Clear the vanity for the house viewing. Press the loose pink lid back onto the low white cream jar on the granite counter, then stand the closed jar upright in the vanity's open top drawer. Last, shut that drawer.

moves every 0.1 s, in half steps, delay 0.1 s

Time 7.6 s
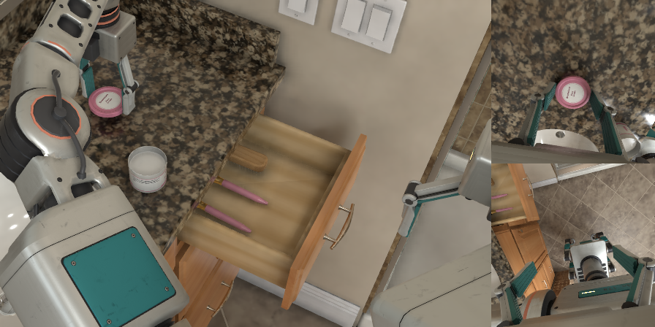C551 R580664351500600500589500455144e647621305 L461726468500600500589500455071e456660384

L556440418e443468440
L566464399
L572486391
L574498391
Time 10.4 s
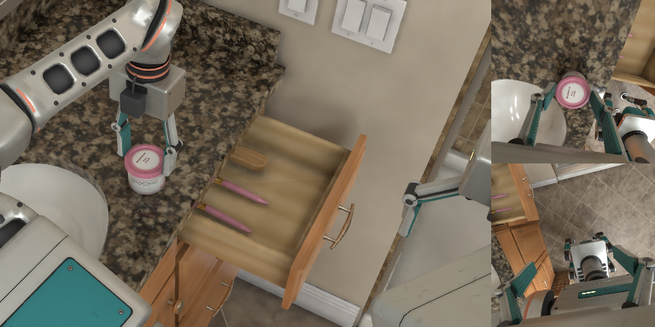C551 R580664351500600500589500455144e647621305 L481721430497600495589500455071e436659366

L503512499
L502514501503500499500
L502518501
L502522501
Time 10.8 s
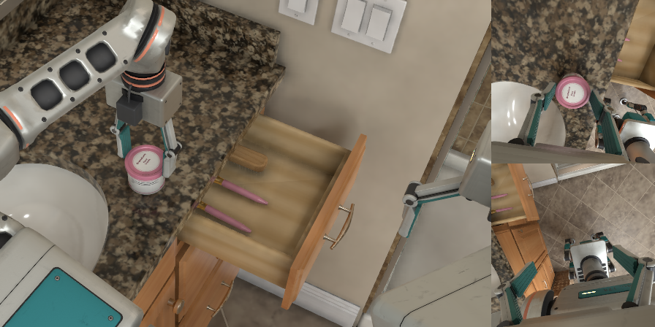C551 R580664350500600500589500455144e647621305 L481722430499600500589501455071e432664363

L502526501
L502526501
hold
hold
hold
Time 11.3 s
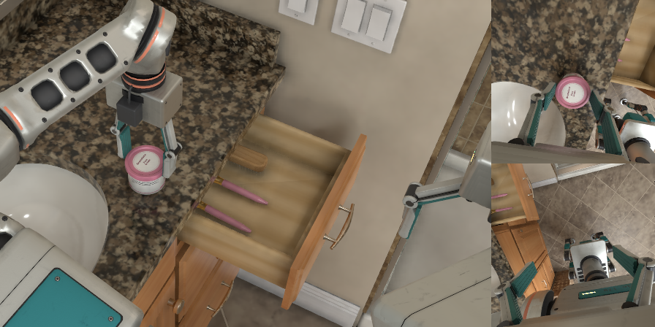C551 R580664350500600500589500455144e647621305 L481722430499600500589501455071e432664363

L502510501
L504494500498502499500
L511468501498514499500
L521442502501526498500
L543428508501538498500
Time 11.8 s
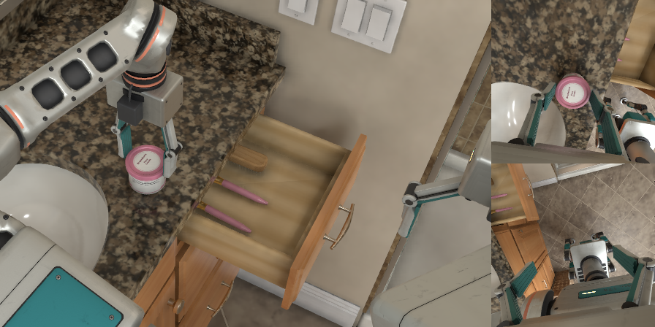C551 R580664351500600500589500455144e648621306 L482722430499600499589500453071e432663363

L564438514500546500500
L585466522500550500500
L596488527500552500500
L599496525501552498500
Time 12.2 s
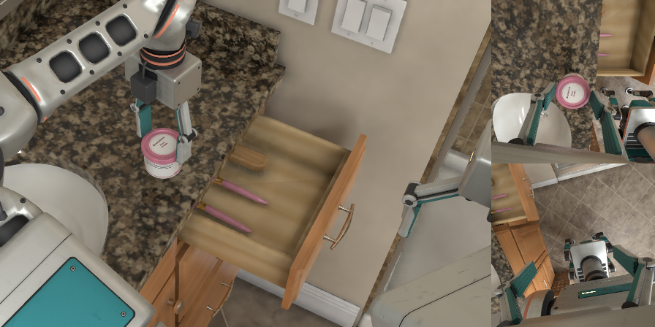C551 R580664350500600500589500455144e647621305 L490712432499600499576500435071e439653366

L599500525501552498500e566474546
L602502524501552498500
L601504526501554498500
L602502524501554498500
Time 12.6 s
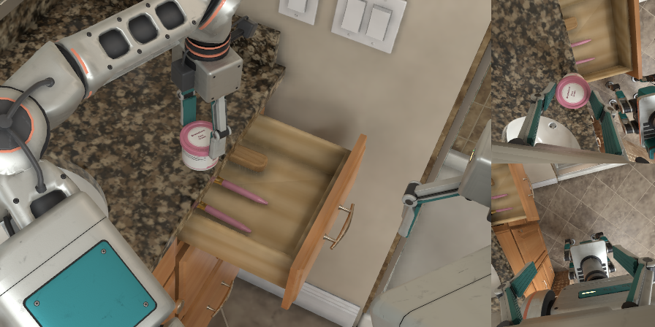C551 R580664350500600501589500455144e647621305 L505712436499600499555500416071e450647373

L601500526501554498500
L599500525501552498500
L598504528501552498500
L598510526501552498500
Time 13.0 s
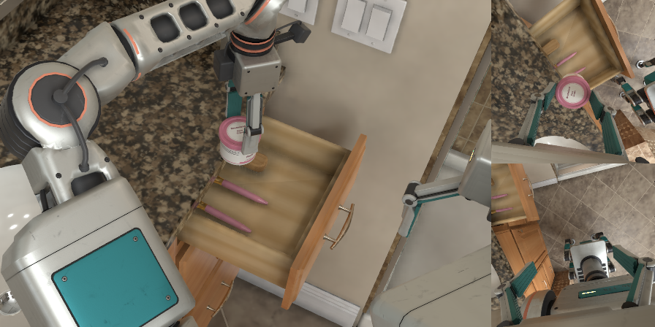C551 R580664350500600500589500455144e647621305 L521712440499600499528500404071e463643380

L597514526501552498500
L595526525501552498500
L590542525501552498500
L576560522501552498500e558532536
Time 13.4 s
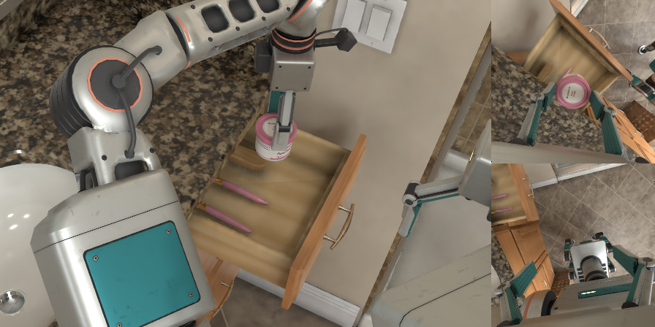C551 R580664351500600500589500455144e647621305 L536714444499600499500499400071e477643386

L562574519501552498500e545540536
L543582512501550498500e528544529
L528584507501548498500e517540524
L516576504501538498500e506536519
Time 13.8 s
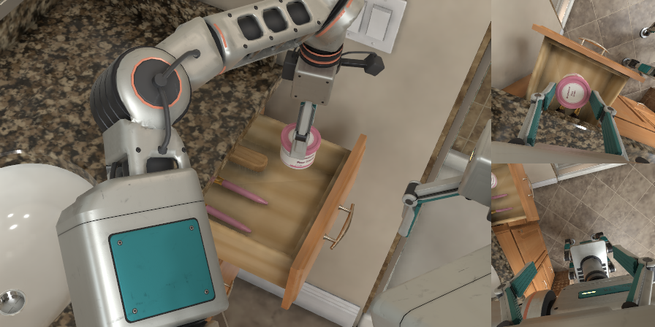C551 R580664351500600500589500455144e647621305 L547724447500600499472499404071e486648391

L506562501500526500500e500530513
L503540499500514500500
L500520500
hold
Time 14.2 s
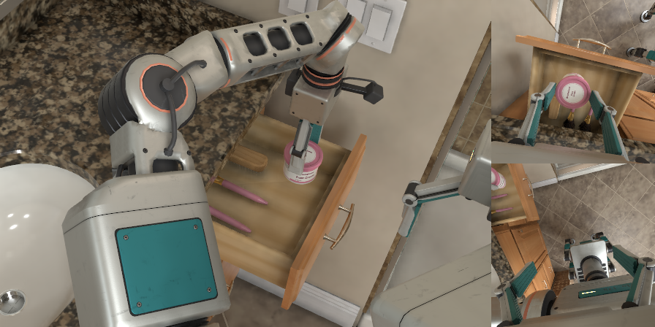C551 R580664351500600500589500455144e647621305 L549735448500600500456500410071e487653394

hold
hold
hold
hold
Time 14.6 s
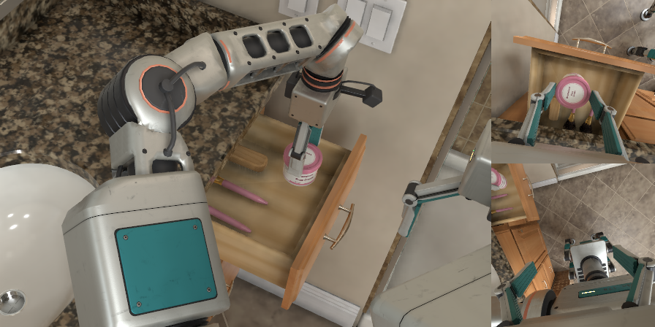C551 R580664351500600500589500455144e647621305 L549736448500600500455500411071e486653394

hold
L501516498
L501534498
L501556498
L500570500
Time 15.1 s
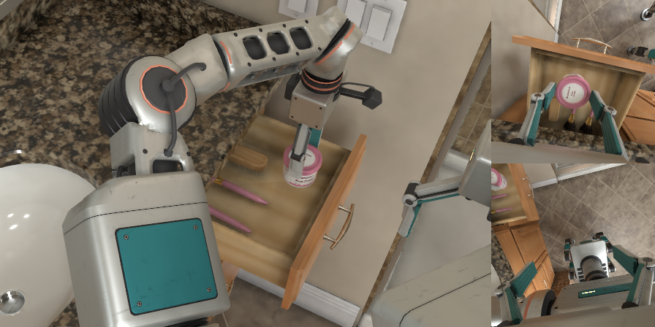C551 R580664351500600500589500455144e647621305 L549737447500600500455500411071e487654394

L500578500
L500582500
L500574500
L500564500e499536511
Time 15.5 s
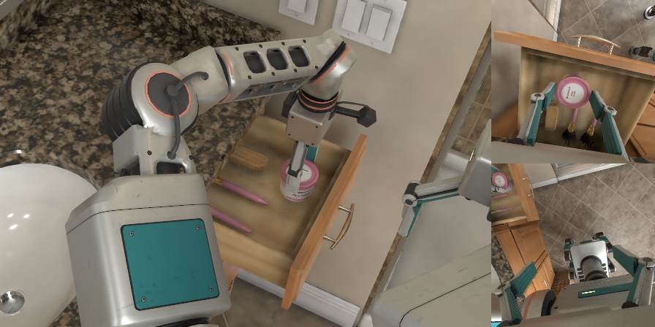C551 R580664351500600500589500455144e647621305 L549749448500600500455499411071e487659396

L501548498
L501534498503502499500
L501520498
hold
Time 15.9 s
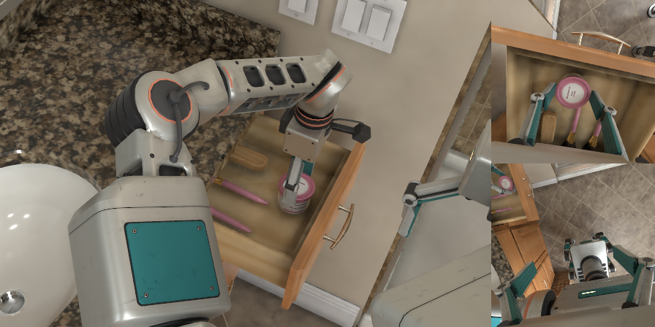C551 R580664351500600500589500455144e647621305 L549758447500600500455500411071e487664398

L500504500500500500500
hold
hold
hold
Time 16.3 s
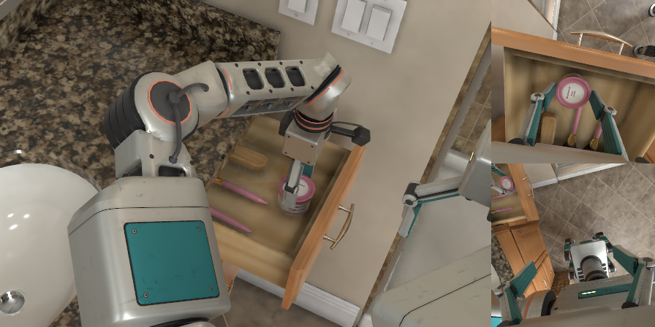C551 R580664351500600500589500455144e647621305 L549759447500600500455500411071e487664398

L500500500
hold
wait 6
L500500500500500500521
hold
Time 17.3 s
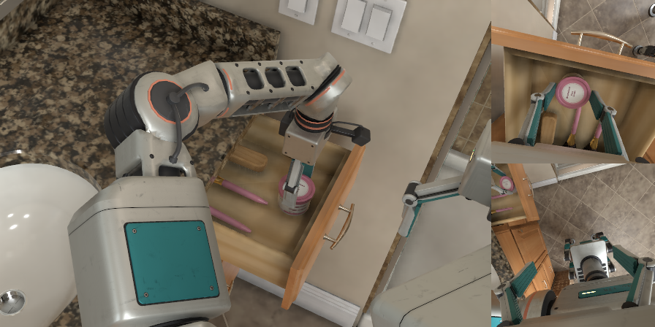C551 R580664351500600500589500455144e647621305 L549759447500600500455500411071e487664398

hold
hold
L500496500
L500484500
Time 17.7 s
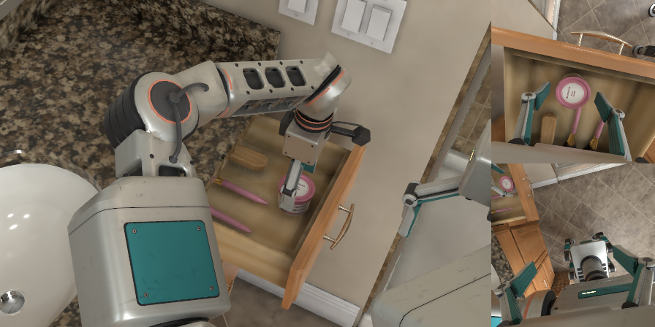C551 R580664351500600500589500455144e647621305 L549759447500600500455500411092e487664398

L503468499
L503442499
L509422495
L526406488e509458487
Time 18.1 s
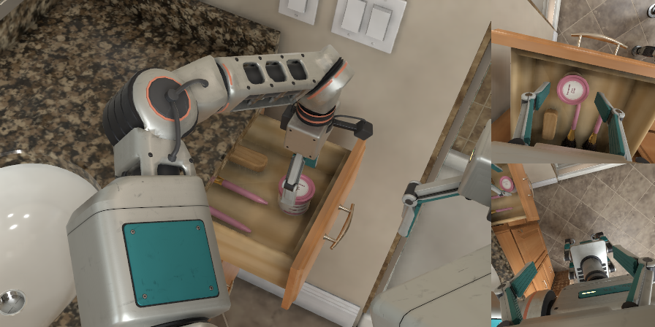C551 R580664351500600500589500455144e647621305 L550753447500600500455500411092e487662397

L546406474e515470492
L574428459e530484499
L593458443e541502507
L603488435e552514512
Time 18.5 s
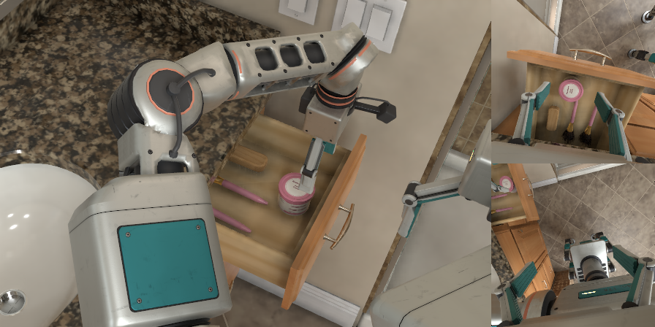C551 R580664351500600500589500455144e647621305 L557739443500600501455501411092e489657396

L601512436e549536518
L571540451e535548520
L538564472e518552518
L504568491e498542513
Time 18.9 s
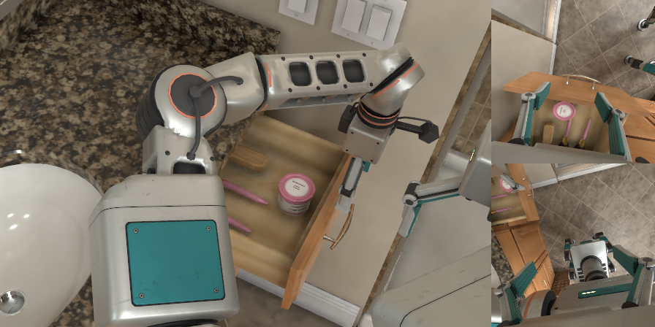C551 R580664350500600500589500455144e647621305 L571742434499600501455500411092e496660398

L484554505e485532508
L471532514e474520503
L459518520500500500500e470514501
L444512528505500509500
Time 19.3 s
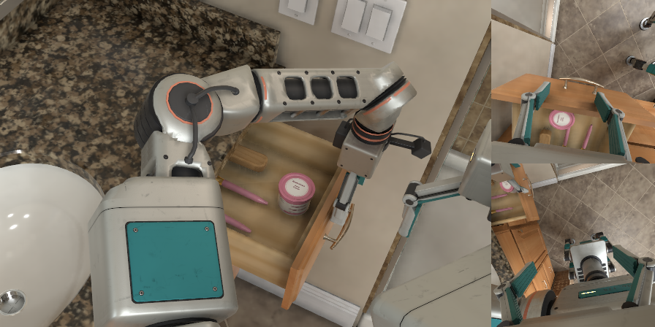C551 R580664350500600500589500455144e647621305 L570749434500600500455500411092e495666400

L425514539509500518500
L404512549514500529500
L388512556519500538500
L377512560523500545500e505476494
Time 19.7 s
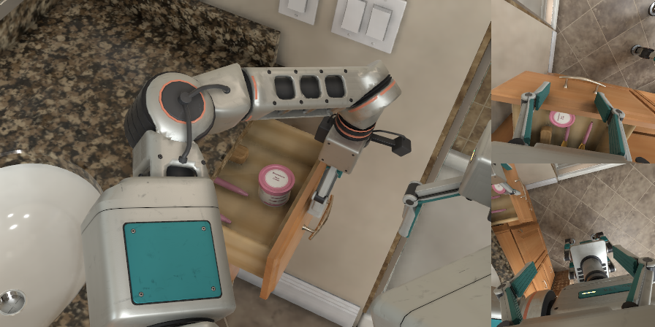C551 R580664351500600500589500455144e647621305 L559751440490599505455500411092e493665399

L373512562523500547500e504490497
L376508561525500548500e502502501
L383506560523500547500e502516505
L397504554522500542500e504514504
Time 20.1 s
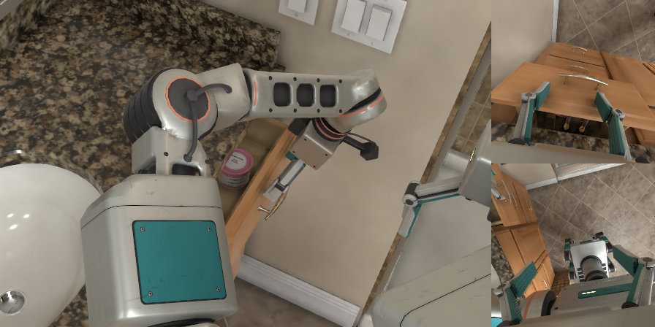C551 R580664351500600500589500455144e647621305 L539753450466593517455500411092e493663398

L413502546518500536500e505508503
L433500536513500524500e500502500
L449500526
L467500517
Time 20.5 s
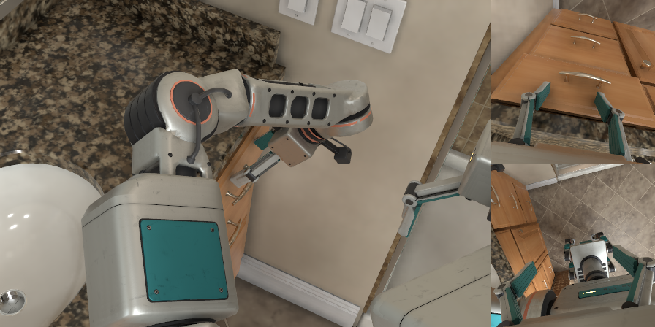C551 R580664351500600500589500455144e647621305 L526753456450583525455500411092e493664399

L479500512
L486500506
L491500505
L491500505
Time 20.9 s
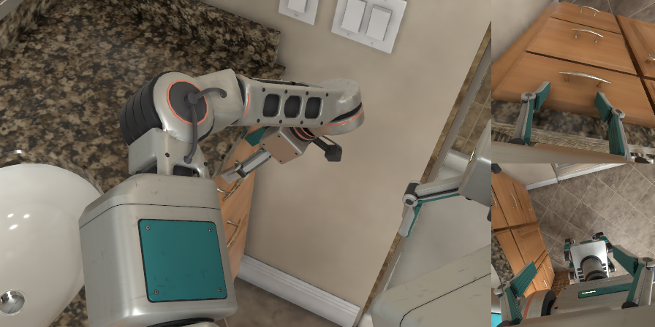C551 R580664351500600500589500455144e647621305 L522753458449582526455500411092e492665399

hold
L492498503
L491498505
L490498506
L488498505
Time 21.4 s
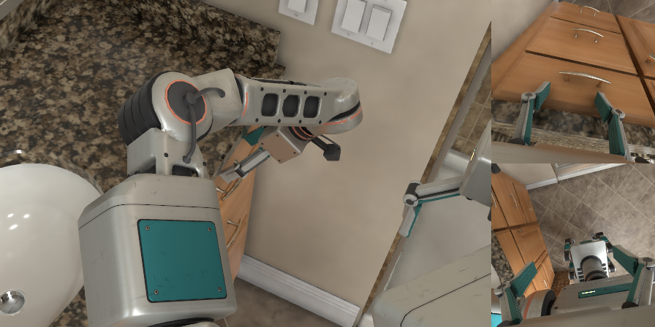C551 R580664351500600500589500455144e647621305 L522753458449582526455500411092e491665399

hold
hold
L503498499
L518496491
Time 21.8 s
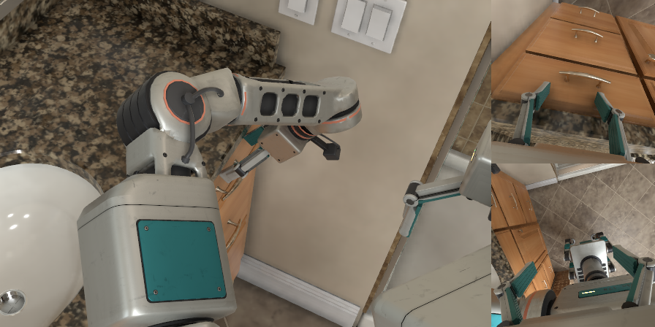C551 R580664351500600500589500455144e647621305 L522753458450583525455500411092e491665399

L541486480e529494501
L562478468e534500503
L569466465e530502503
L564456465e522508504
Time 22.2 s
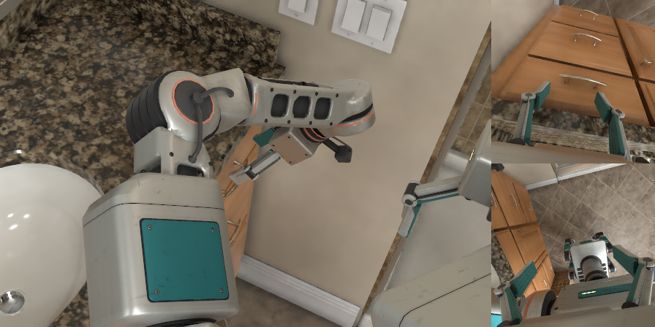C551 R580664351500600500589500455144e647621305 L528751456449582526455500411092e494664399

L552456472e513512504
L542462478e511514505
L526476488e507512504
Le505508503
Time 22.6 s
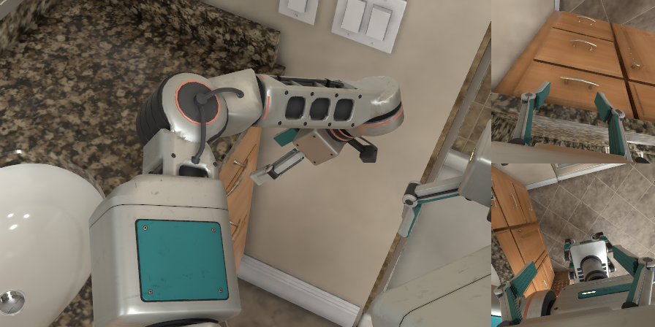C551 R580664351500600500589500455144e647621305 L536744451449582526455500411092e497665399

L505494498
hold
hold
hold
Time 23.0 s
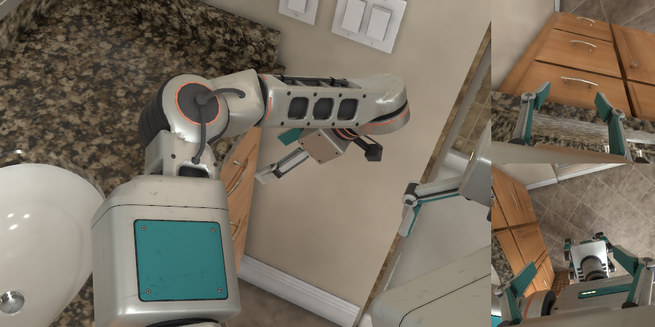C551 R580664351500600500589500455144e647621305 L537743451449582526455500411092e497666400

hold
hold
hold
hold
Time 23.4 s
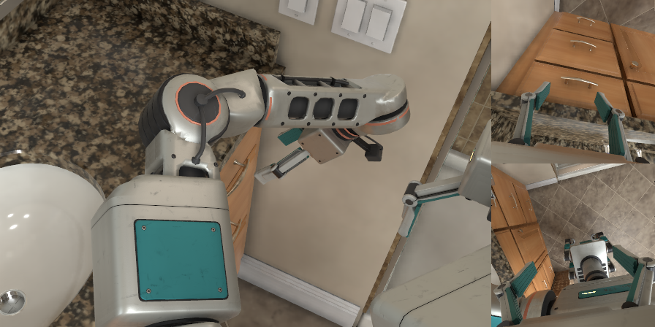C551 R580664351500600500589500455144e647621305 L537743451449582526455500411092e497666400

hold
hold
hold
hold
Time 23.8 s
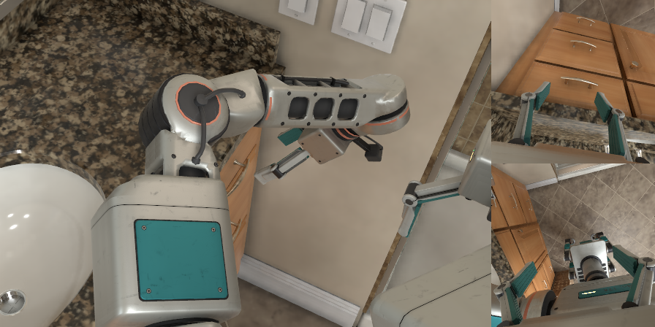C551 R580664351500600500589500455144e647621305 L537743451449582526455500411092e497666400

hold
hold
hold
hold
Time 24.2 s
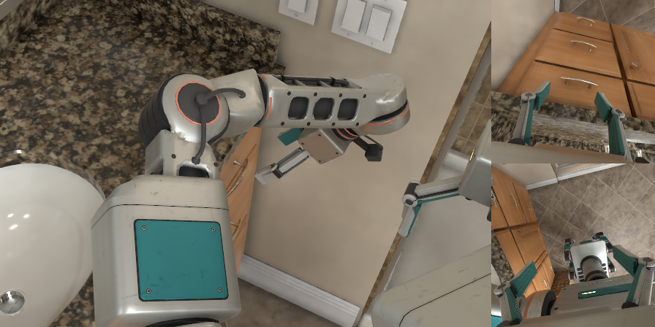C551 R580664351500600500589500455144e647621305 L537743451449582526455500411092e497666400

done
